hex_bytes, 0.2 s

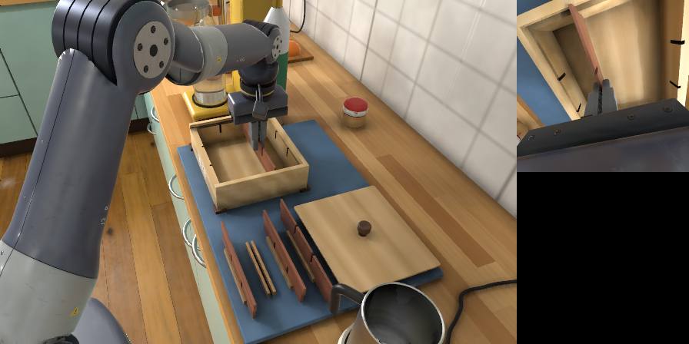R 5 515 678, 1 100 0, -94 1 -34, 3. Camera 1499, 1 66 75, 100 -1 0

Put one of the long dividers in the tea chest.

7FB7FF81B7FE8077EBFF5
